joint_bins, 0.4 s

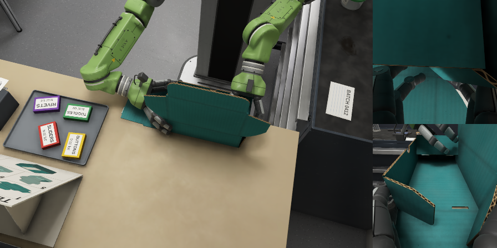R joints 16 3 42 30 116 -127 23, 495 -74 27, -2 97 -26, 100 3 4, 126, tips 18 -68 148, 18 88 138, -18 85 140, -18 -70 148. L joints -19 -39 49 93 -3 -63 -47, 531 116 62, 79 2 -61, -4 100 -2, 46, tips 18 29 147, 18 -33 146, -18 -23 145, -18 30 147. Torso joints 705. Base. Camera 965 71 841, -45 -11 -88, -27 96 2

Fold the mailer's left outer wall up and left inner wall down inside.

128 128 128 128 128 128 128 255 128 128 128 128 128 128 128 128 128 128 128 128 135 128 126 127 133 135 117 0 128 110 120 128 154 114 128 150 117 128 104 115 128 128 128 128
